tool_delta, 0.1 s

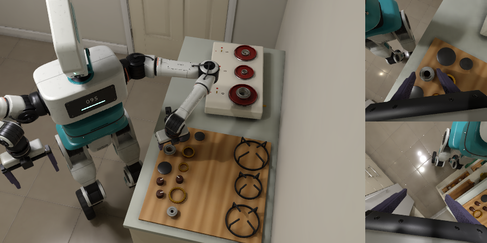R -515 1169 636, 0 100 0, 87 0 50, 128. L -57 1377 910, -12 96 26, 91 0 41, 70. Base. Camera 1452, 0 80 60, 100 0 0

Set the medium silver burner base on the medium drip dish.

R500500500 L494500520 B500500500
